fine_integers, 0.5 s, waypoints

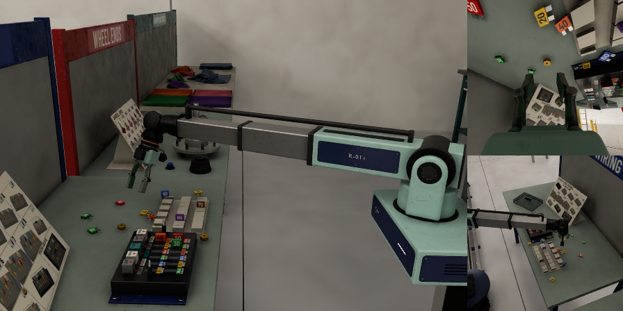R 889 -321 979, 28 34 -90, -87 48 -9, 43. Base. Camera 556 1092 1578, 0 -95 -32, -100 -1 2
88894,-32058,97876,-13957,23114,2141,4285,0,0,0

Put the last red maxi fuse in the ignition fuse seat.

96986,-44746,92610,-9751,20388,4484,4288,0,-2,0
